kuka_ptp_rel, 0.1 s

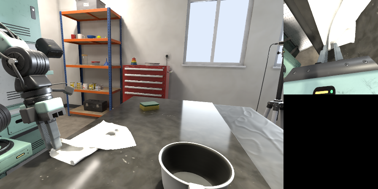R joints -33 -16 -28 143 -14 38 113, 507 -120 29, 24 0 -97, 96 -14 24, 20. Torso joints 391. Camera 840 -418 253, -26 94 -21, 96 27 2

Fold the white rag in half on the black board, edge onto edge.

PTP_REL {A1 0.08, A2 -0.22, A3 0.10, A4 0.01, A5 -0.07, A6 0.21, A7 0.05}
